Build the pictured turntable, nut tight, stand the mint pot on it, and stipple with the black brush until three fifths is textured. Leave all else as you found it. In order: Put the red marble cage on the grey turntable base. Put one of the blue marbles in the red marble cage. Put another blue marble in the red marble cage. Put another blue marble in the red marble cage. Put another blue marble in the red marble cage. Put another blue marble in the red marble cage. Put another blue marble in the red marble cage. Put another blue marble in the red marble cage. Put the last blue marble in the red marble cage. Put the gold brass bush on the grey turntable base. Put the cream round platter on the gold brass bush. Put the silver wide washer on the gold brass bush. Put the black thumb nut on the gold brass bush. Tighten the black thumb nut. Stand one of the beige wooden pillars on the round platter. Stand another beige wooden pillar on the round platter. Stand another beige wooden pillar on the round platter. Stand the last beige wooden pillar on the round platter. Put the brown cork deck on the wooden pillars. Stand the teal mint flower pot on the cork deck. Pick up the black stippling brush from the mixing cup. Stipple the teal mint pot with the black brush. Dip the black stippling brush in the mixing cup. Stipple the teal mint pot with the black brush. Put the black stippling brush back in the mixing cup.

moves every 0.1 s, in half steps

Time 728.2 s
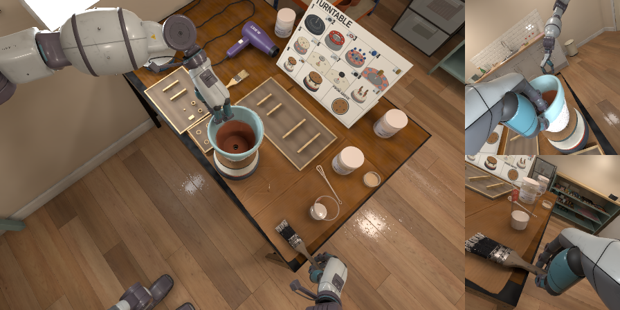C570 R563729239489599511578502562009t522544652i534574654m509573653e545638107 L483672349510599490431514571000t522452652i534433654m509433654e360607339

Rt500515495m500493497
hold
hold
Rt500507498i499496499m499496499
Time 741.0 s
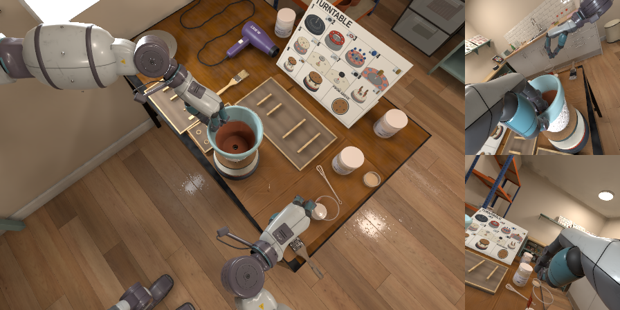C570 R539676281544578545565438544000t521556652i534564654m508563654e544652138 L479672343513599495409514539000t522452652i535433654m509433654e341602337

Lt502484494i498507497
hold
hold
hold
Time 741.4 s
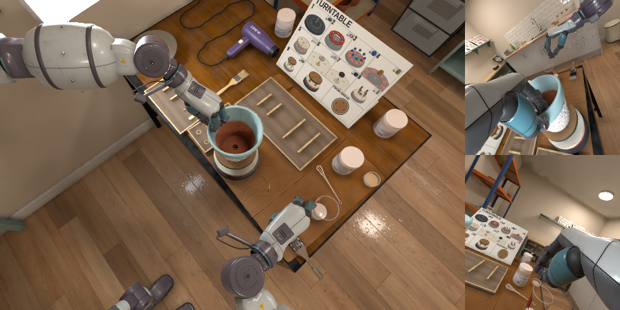C570 R539676281544578545565438544000t521556652i534564654m508563654e544652138 L479672343513599495409514539000t522452652i534433654m509433654e341602337

hold
hold
hold
hold
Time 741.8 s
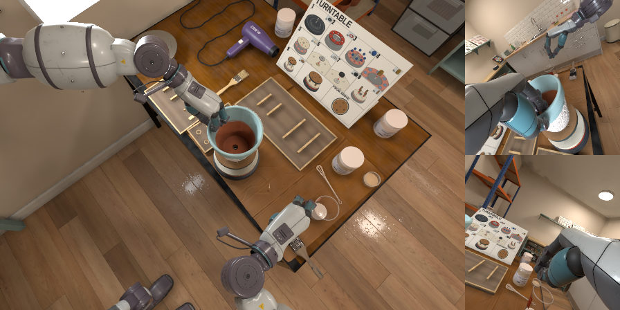C570 R539676281544578545565438544000t521556652i534564654m508563654e544652138 L479672343513599495409514539000t522452652i534433654m509433654e341602337

hold
R502504494496500502500t501509497i498496498m500496498
R504510488494500504500t501503499i499498499m500499499
R506516480490500508500t500493500i500504500m501505500e508486486
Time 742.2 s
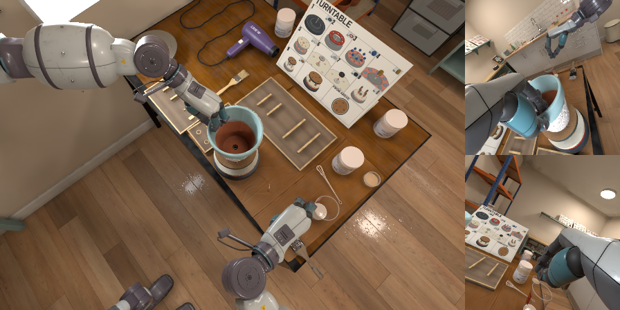C570 R540677279542580542567441545000t521555652i533565654m509563654e544651137 L479672343513599495409514539000t522452652i534433654m509433654e341602337

R505522476488500512500t500494501i500502501m501504501
R507526468484500516500t500492501i500504501m500506501
R509532462482498518500i500502500m500503501
R511536458478498521500t500494500i500505499m500506500
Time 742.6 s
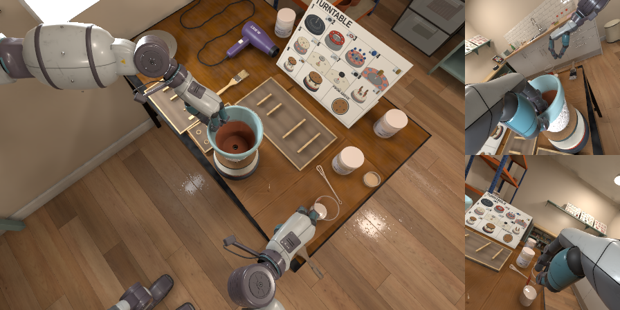C570 R541683272533588534572454552001t521547653i533569655m509569655e546648132 L479672343513599495409514539000t522452652i534433654m509433654e341603337

R513540456478500521500t500498500i500501500m500501500e509472470
R513542456477500523500t500496500i500504500m500504500
R513544458477500523500t500498500m500502500
R513550462479498523500t500495500i500505500m500505500
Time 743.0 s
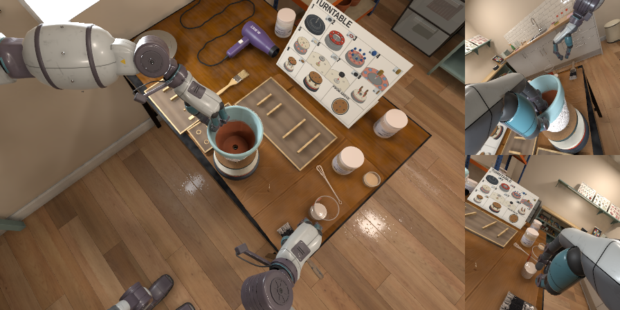C570 R542692262519596519578474557009t521544653i533572654m509573654e547643126 L479672343513599495409514539000t522452652i534433654m509433654e341602337

R515558466478498521500t500499500i500502500m500501500
R519568470480500518500t500496500i500504500m500504500e502494488
R520572480484500516500t500498500i500501500m500501500
R518570488486500512500t500495500i500505500m500505500
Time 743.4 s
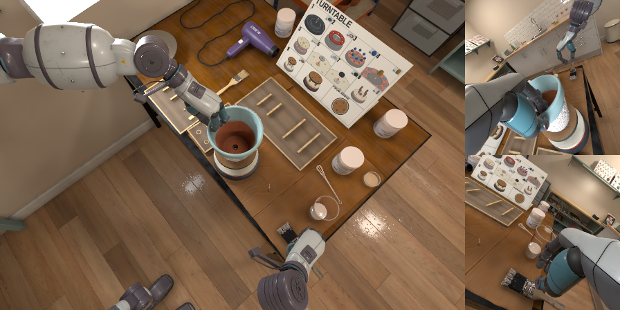C570 R545706256507600507579491560016t521540653i533576654m509576654e547642124 L479672343513599495409514539000t522452652i534433654m509433654e341602337

R516564496488498510500t500498500i500501500m500501500
R512554498492500508500t500496500i500504500m500504500e498506510
R512544498494500506500t500498500i500501500m500501500
R508530498496500504500t500495500i500505500m500505500
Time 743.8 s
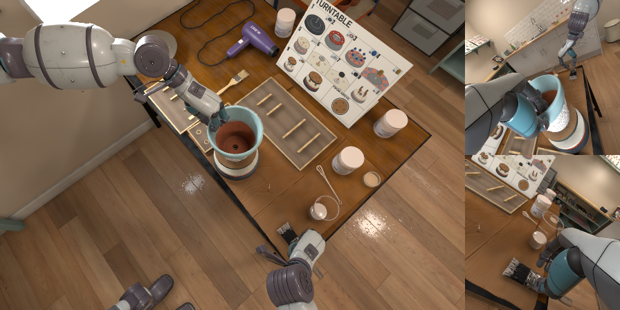C570 R548717256501600501579498561023t521536653i533579654m509579654e547644125 L479672343513599495409514539000t522452652i534433654m509433654e341602337

R506520498t500493500i500507500m500507500
R502510500500500502500t500490500i500510500m500510500
Rt500489500i500511500m500511500
Rt501489500i500511500m500511500
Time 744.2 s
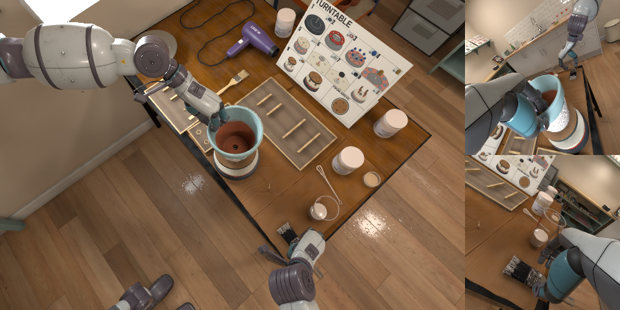C570 R548719255500600501579500561045t521526653i533591654m509591654e546645126 L479672343513599495409514539000t522452652i534433654m509433654e341602337

Rt501488500i500511500m500511500
Rt500489500i500510500m500510500
Ri500507500m500507500
Rt500496500
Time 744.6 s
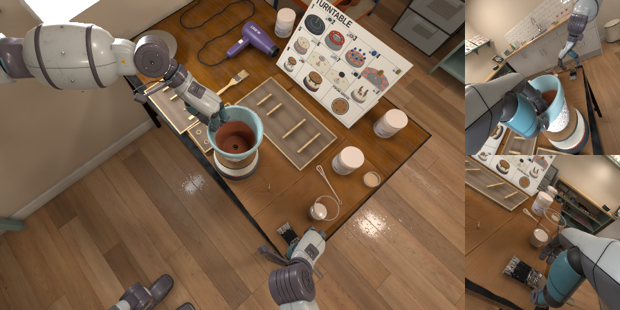C570 R548719255500600501579500561068t521514653i534602654m509602655e546645126 L479672343513599495409514539000t522452652i534433654m509433654e341602337

hold
R500502500
R500506500
R500514500t500502500i500499500m500499500
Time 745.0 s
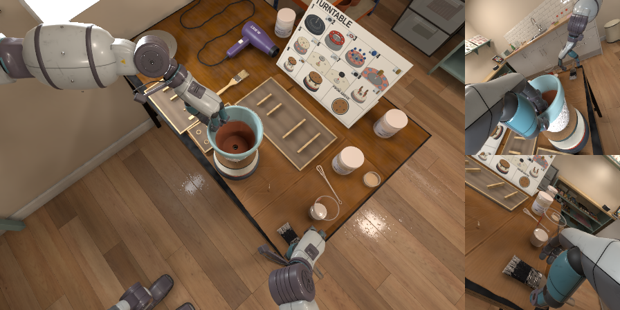C570 R548719255500600501579500561069t521513653i534602654m509603654e546645126 L479672343513599495409514539000t522452652i534433654m509433654e341602337

R500520500498500500500
R500524502t500503500i500497500m500497500
R500528504t500504500i500498500m500498500
R500528502t500501500i500499500m500499500
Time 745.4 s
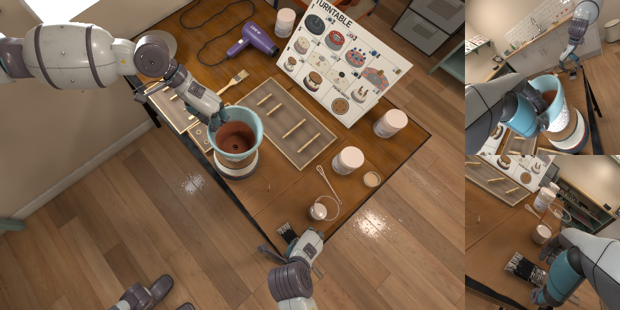C570 R548724256500600500579500561064t522516653i533600654m509600655e545647126 L479672343513599495409514539000t522452652i534433654m509433654e341602337

R500524500t500501500i500499500m500499500
R500516500t500505500i500497500m500497500
R500514500t500501500i500498500m500498500
Rt500505500i500497500m500497500
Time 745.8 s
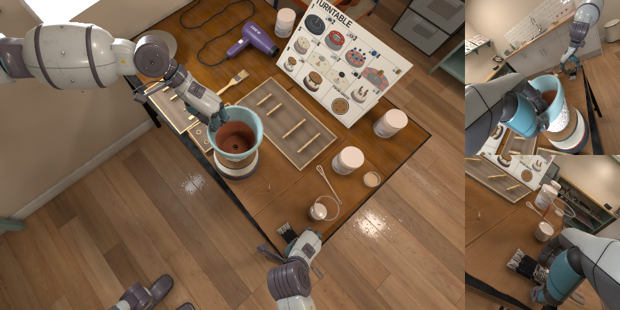C570 R548727256500600500579500561059t522519653i533598654m509598655e544649127 L479672343513599495409514539000t522452652i534433654m509433654e341602337

R500504500t500499500i500499500m500499500
R500504500t499500500i500499500m500499500
Rt500502500i500496500m500496500
Rt500505500i500497500m500497500
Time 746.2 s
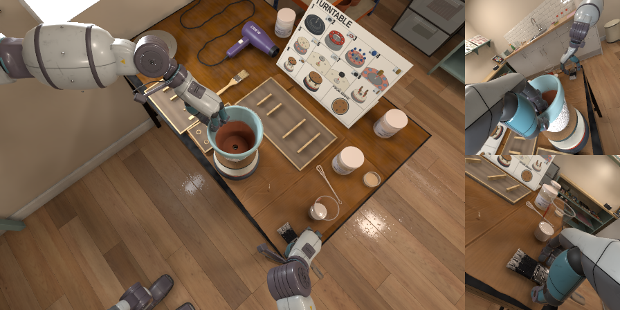C570 R548728256500600500579500561056t521520653i533596655m509596654e544649127 L479672343513599495409514539000t522452652i534433654m509433654e341602337

Rt501512499i500495500m500494499
Rt501518497i499492499m500493498
Rt501517497i499492499m500492498
Rt500512498i499491499m500493499
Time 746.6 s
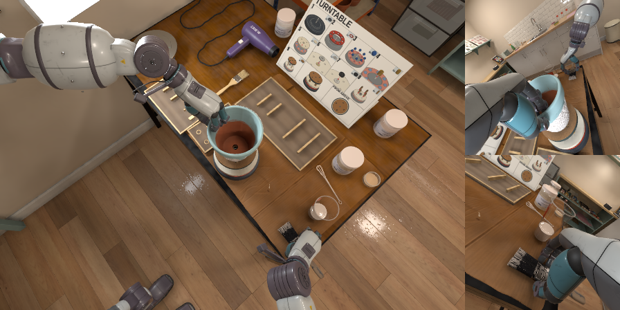C570 R548728256500600500579500561042t522530652i533593654m509592653e544649127 L479672343513599495409514539000t522452652i534433654m509433654e341602337

Rm500492499
Rt500511498i500491499
Rt501513498i500491499m499492499
hold
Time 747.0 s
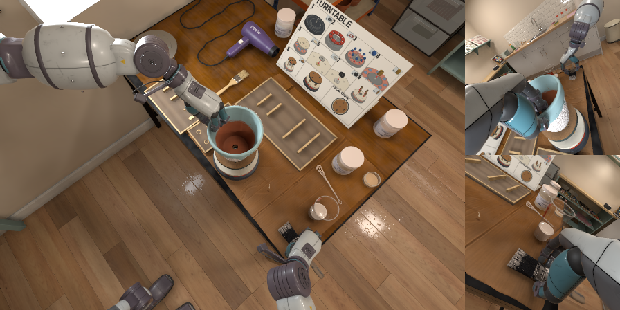C570 R548728256500600500579500561041t522529653i534591654m509590654e544649127 L479672343513599495409514539000t522452652i534433654m509433654e341602337

hold
R500502500
R500500500
R500496500
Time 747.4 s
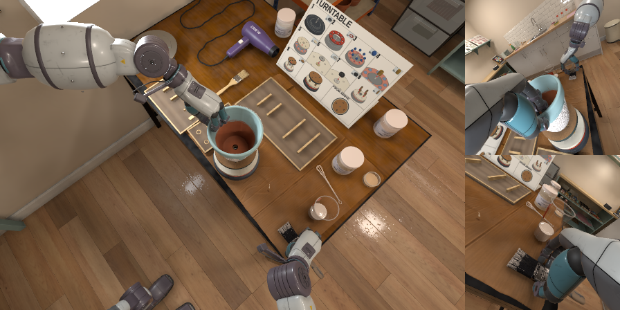C570 R548728256500600500579500561041t522529653i534591655m509590654e544649127 L479672343513599495409514539000t522452652i534433654m509433654e341602337

R498492500
R498486504
R496484506e506492508
R494484508
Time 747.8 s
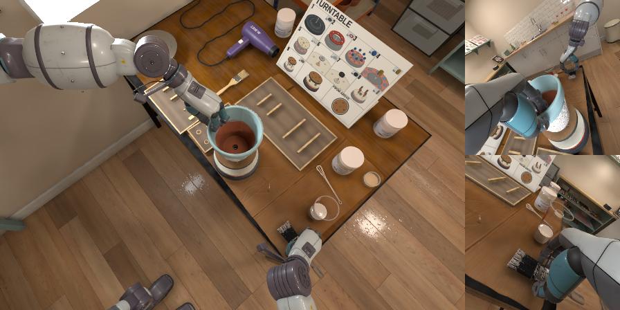C570 R548725256500600500579500561041t522529653i534590655m509590654e545648127 L479672343513599495409514539000t522452652i534433654m509433654e341602337

R492486506
hold
R498496502
hold
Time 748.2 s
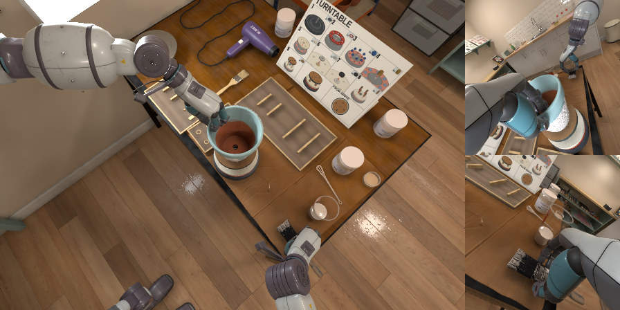C570 R547723257500600500579500561041t522529653i534590655m509590654e545648128 L479672343513599495409514539000t522452652i534433654m509433654e341603337

hold
Lt501484495i498507498m499510495
R500496502
R496492504
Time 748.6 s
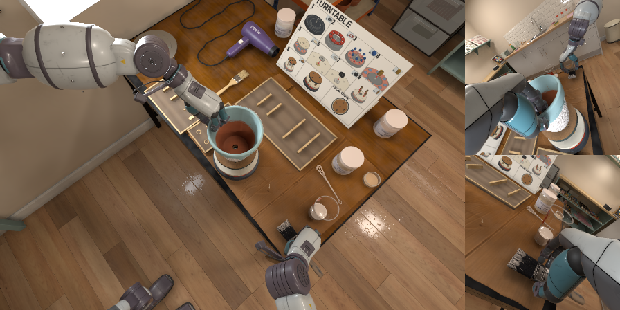C570 R547723257500600500579500561041t522529653i534590655m509590654e545648128 L479672343513599495409514539000t522452652i534433654m509433654e341602337

R492484508
R486476510
R482466516
R478458519500502498500
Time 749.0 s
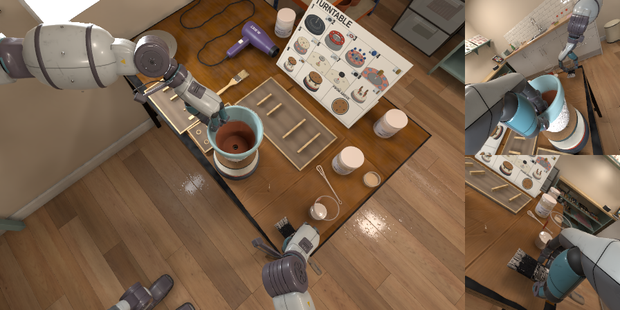C570 R544719259500600500579500561041t522528653i534590655m509590654e546647130 L479672343513599495409514539000t522452653i534433654m509433654e341602337

R475452523502502496500e507492522
R473450525506500492500
R475448529510500488500
R477452531514500486500
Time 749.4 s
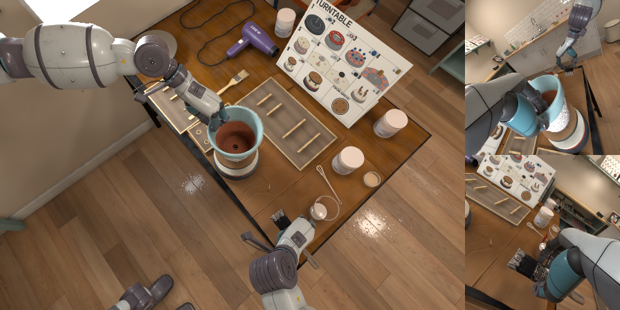C570 R539707265507600505580492560041t522528653i534590655m509590654e547647134 L479672343513599495409514539000t522452653i534433654m509433654e341602337

R477450531516502484500e499504522
R475452529516502482500
R477452529516500482500
R477454531516500482500
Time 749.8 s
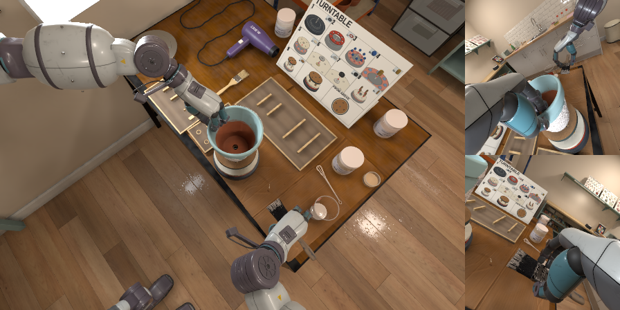C570 R535697271519597516578475558041t522528653i534590655m509590654e546648138 L479672343513599495409514539000t522452653i534433654m509433654e341602337

R477452533516502482500
R475454535516502480500e495510536
R477456535518502480500
R477458537517500478500
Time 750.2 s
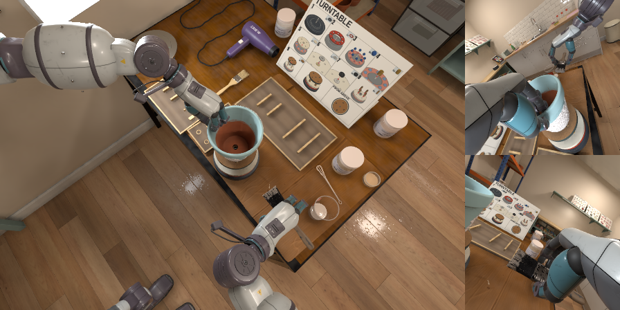C570 R531689278530592525575461553041t522528653i534590655m509590654e545650145 L479672343513599495409514539000t522452653i534433654m509433654e341602337

R477460537517500478500
R475462539517502478500e491514542
R475462539520502480500
R475464541519502478500
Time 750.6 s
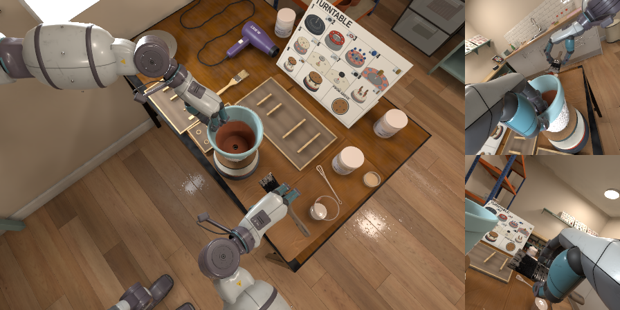C570 R527680286544582536568444547041t522528653i534590655m509589654e543653153 L479672343513599495409514539000t522452653i534433654m509433654e341602337

R477466541518500480500
R477474537514500484500e489510544
R479482535510500488500
R479490531
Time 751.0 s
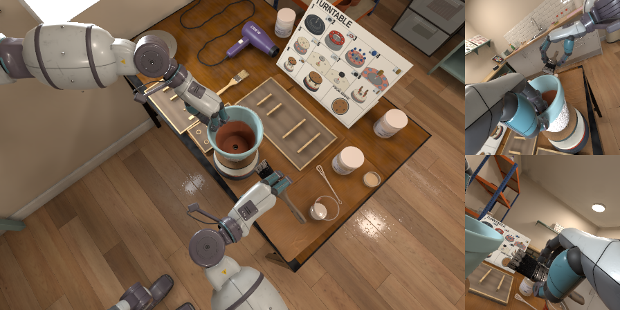C570 R522674294554572544560431540041t522528653i534590655m509589654e540656161 L479672343513599495409514539000t522452653i534433654m509433654e341603337

R483496524
R486498516
R494500510
hold
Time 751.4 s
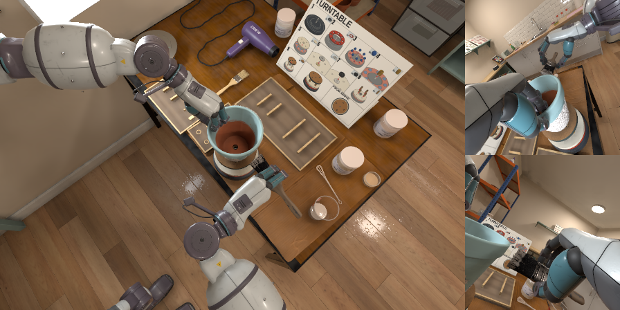C570 R520673298554572544560431540041t522528653i534590655m509589654e538657166 L479672343513599495409514539000t522452653i534433654m509433654e341603337

hold
hold
R496498510502500498500e500494510
R494496518504498498500
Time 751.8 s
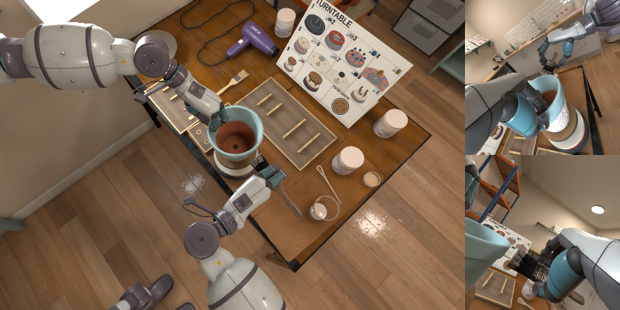C570 R520673299554571545560430539041t522528653i534590655m509589654e538657166 L479672343513599495409514539000t522452653i534433654m509433654e341603337

R491494522
R490498518
R490498514i499493499m500493498
R492500512
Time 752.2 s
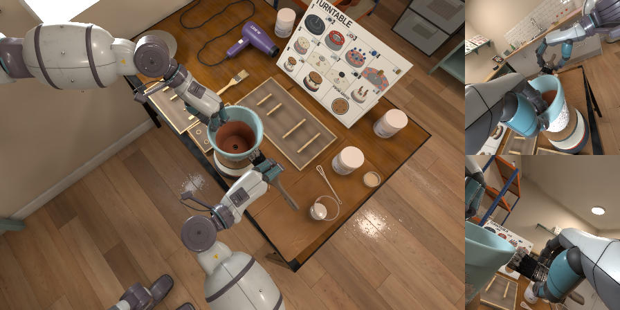C570 R518672302554571545559430539041t522528653i533590655m509589654e537657170 L479672343513599495409514539000t522452653i534433654m509433654e341602337

R494500508
R498500502
R506500490
R516504480e511494474
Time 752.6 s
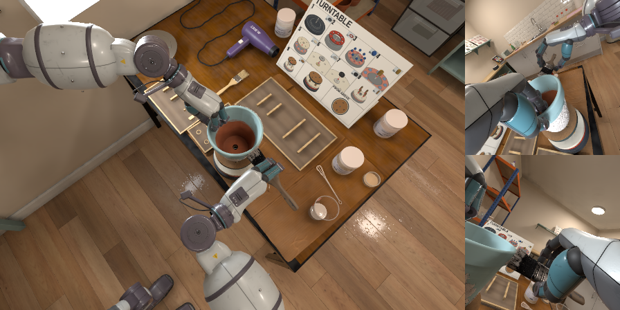C570 R518672302554571546559430539041t522528653i533590655m509589654e537658170 L479672343513599495409514539000t522452653i534433654m509433654e341602337

R522520485504494502500
R522536499508488506500
R520552514510482510500e507504458
R519552522512482512500
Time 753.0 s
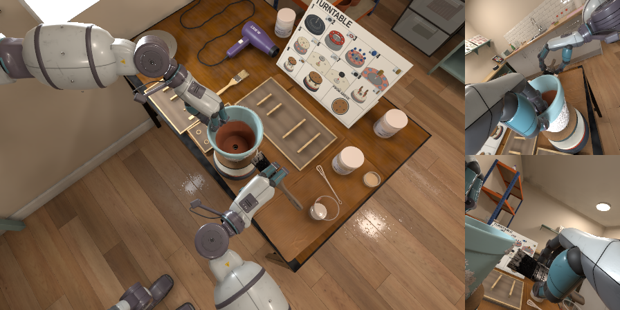C570 R522680302547570554559430541041t522528653i533590655m509589654e539658162 L479672343513599495409514539000t522452653i534433654m509433654e341602337

R513550524512482512500
R505540524510484510500e500506484
R496522520
R490504518504496502500 Lt500484493m499509495
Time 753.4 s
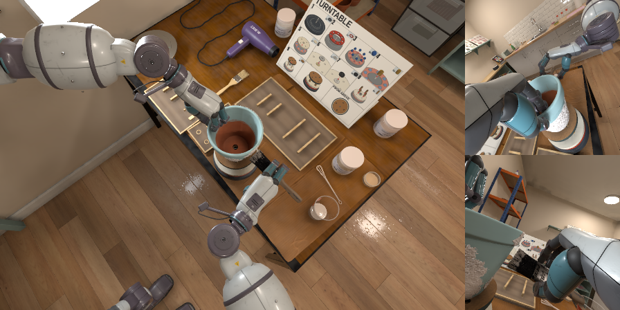C570 R523687307539569561559431542041t522528653i533590655m509589654e539659159 L479672343513599495409514539000t522452653i534433654m509433654e341603337

R486496516
R488496512
R494496508
R500500502
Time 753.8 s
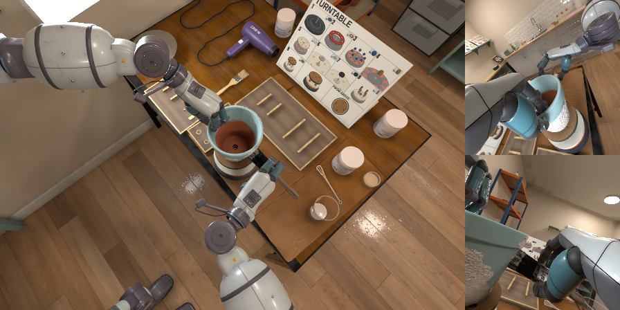C570 R521686309538569561559431541041t521528653i533590655m509589654e537660162 L479672343513599495409514539000t522453652i534433654m509433654e341603337

R510502492
R518504484e510490480
R516502486
hold
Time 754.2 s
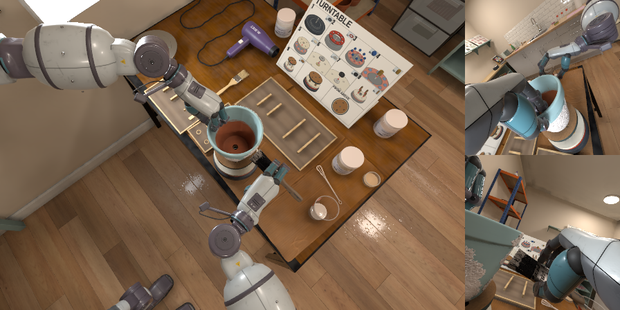C570 R523686307538569562559431541041t522528653i533590655m509589654e539659159 L479672343513599495409514539000t522453652i534433654m509433654e341602337

R500502498
hold
hold
R486500492500510500500
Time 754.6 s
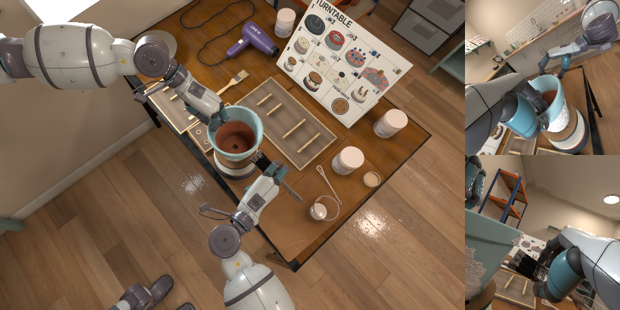C570 R523686306538569561559431541041t522528653i533590655m509589654e539659159 L479672343513599495409514539000t522453652i534433654m509433654e341602337

R472500487502520500500
R456502483504530500500e459544541
R452502481504534498500
R450502481502534498500
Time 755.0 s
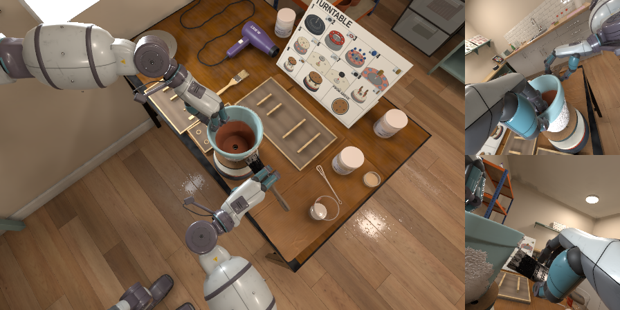C570 R515686302550567555566430527041t522528653i533590655m509589654e532666165 L479672343513599495409514539000t522453652i534433654m509433654e341602337

R449502479502534500500
R454500481502534500500
R458502487502530498500e439546545
R472500501502520498500e449538533
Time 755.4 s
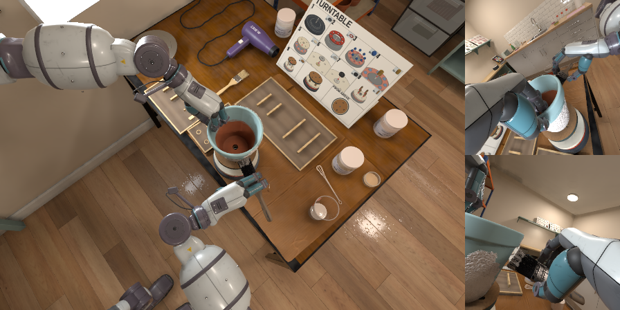C570 R507686299560566545570429512041t522528653i533590655m509589654e520676174 L479672343513599495409514539000t522453652i534433654m509433654e341602337

R484500512e462528519
R494498516e472520509
R496498514e478516505
hold
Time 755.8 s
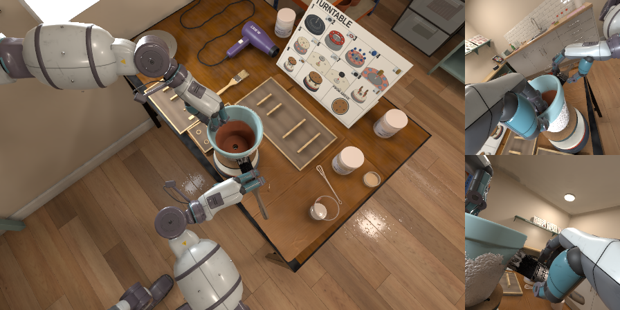C570 R506686301561566543570429510031t522535652i533586654m509586653e514680177 L479672343513599495409514539000t521453652i534433654m509433653e341602337

R496498502t502517497i500490499m500491498 Lt502482494i498509496m499508496
R504504488t500508498i500494499m500495499e492514480
R509510478500498500500t498491503i501502501m500503502
R520524486500490500500t498492503i501501501m500501502
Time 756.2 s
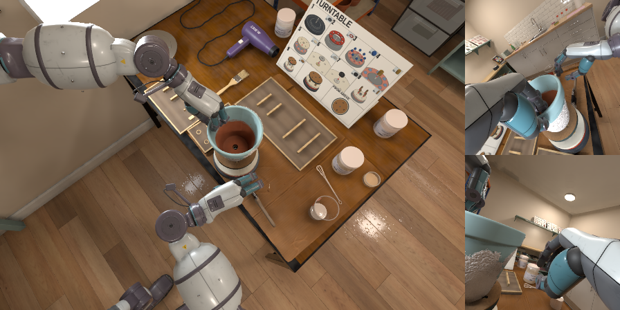C570 R507687299560566544570429511022t522540652i533582654m509582653e512683174 L479672343513599495409514539000t521452652i534433654m510433653e341602337

R528532503500480500500t499495503i501499501m500499502
R530544517500476500500t500502500i500496500
R525544521500476500500t500505500i500495500m500495500
R510528520500484500500t500505500i500495500m500495500
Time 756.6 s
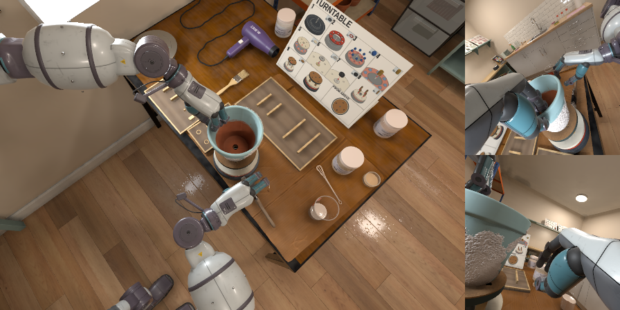C570 R511694302554566551568429520020t521539653i534579654m509580654e518681166 L479672343513599495409514539000t521452652i534433654m510433653e341602337

R498508518i500495500m500495500
R492496516t500503500i500495500m500495500
R492496514t500504500i500495500m500495500
Rt500504500i500495500m500495500e502496508
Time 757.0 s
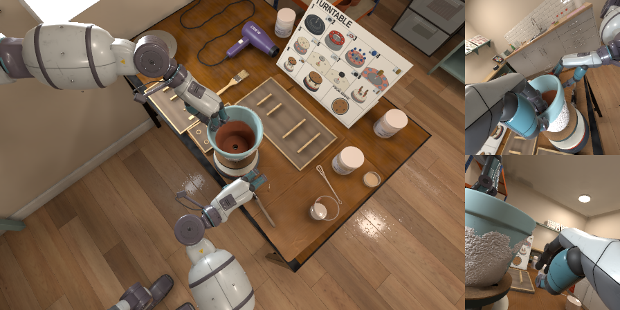C570 R510695305553566553567429522008t522544653i534572655m509573655e517681167 L479672343513599495409514539000t521452652i534433654m510433654e341602337

R500502500t500504500i500495500m500495500
R510504488t500504500i500495500m500495500
R513506478t500504500i500495500m500495500
R515506474t500504500i500496500m500496500
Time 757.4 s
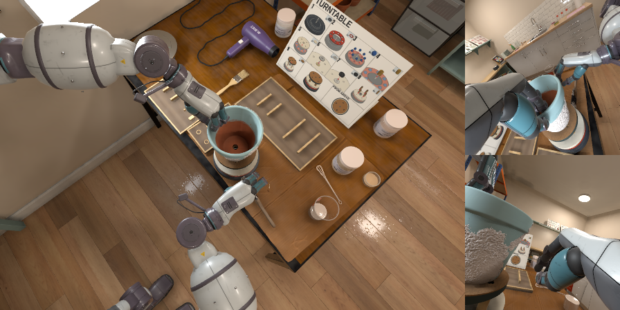C570 R512696303553566553567429522000t522549653i534566655m509567655e518680165 L479672343513599495409514539000t521452652i534433654m510433653e341602337

R511508478t500504499i499497499m500498499
R508506488t501510497i498494498m500495498
R504502496t501516494i498491497m500492496
hold
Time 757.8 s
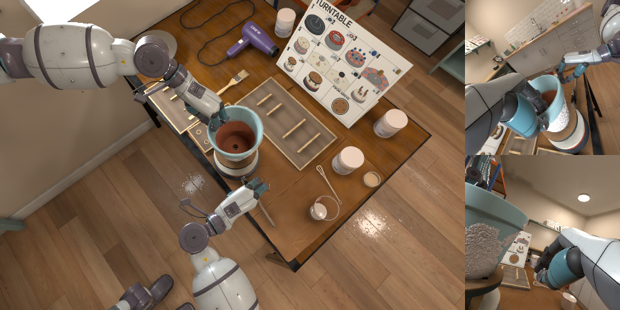C570 R514696300553566553567429522000t522553652i533564654m509563654e519680162 L479672343513599495409514539000t521452652i534433654m510433653e341602337

Rm499494497
Ri498493497
R500500498498500502500
R502502496496498504500t502520492i497490496m499492496e510492498
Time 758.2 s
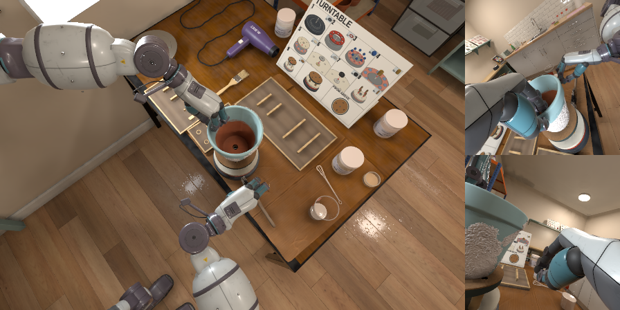C570 R514696300552567553568430523000t521553652i534563654m508563653e519680162 L479672343513599495409514539000t521452652i534433654m510433653e341602337

R506504492492498506500t502517493i498492496m499493496
R510506490486498510500t501507497i499498498m500499498
R514508484480500514500t500497500i500504500m501504500
R516508480476498517500t500490501i501509501m501509501
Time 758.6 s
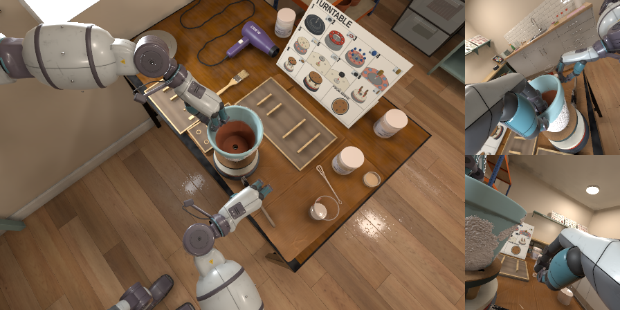C570 R515698297546576546572438530000t522552652i534566654m509565653e522678160 L479672343513599495409514539000t521452652i534433654m510433653e341602337

R515508474474498521500t500493502i500505501m501505502e522480485 Li498508497m498509496
R515510472473498523500t500492501i500506500m500507501
R517510472471498523500i499502500m500503501
R517514474471496523500t500494500i500505500m500506500
